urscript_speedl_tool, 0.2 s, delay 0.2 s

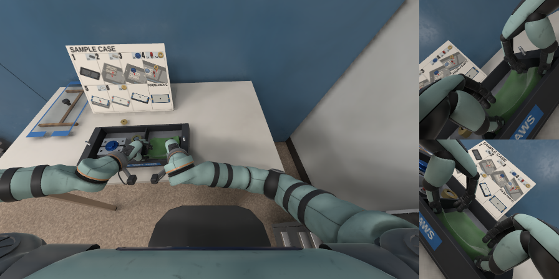R -149 492 265, -20 95 25, -28 -30 91, 24, tips 13 21 105, 17 58 105, 4 58 106. L -242 491 260, 18 94 28, -18 31 -93, 25, tips 13 -21 105, 18 -58 106, 4 -58 105. Base. Head 0 52. Camera 1396, 0 84 55, 100 0 0

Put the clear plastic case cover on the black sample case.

speedl(in_tool([-0.004, 0.007, -0.086, -0.05, 0.02, 0.00]), a=5) # right
rq_move(177) # right
set_thumb([0.000, 0.000, 0.000]) # right
set_index([0.000, 0.000, 0.000]) # right
set_middle([0.000, 0.000, 0.000]) # right
speedl(in_tool([0.007, -0.010, -0.078, 0.04, -0.02, -0.04]), a=5) # left
rq_move(176) # left
set_thumb([0.000, 0.000, 0.000]) # left
set_index([0.000, 0.000, 0.000]) # left
set_middle([0.000, 0.000, 0.000]) # left
set_base([0.000, 0.000, 0.00])
set_head([0.00, 0.00])
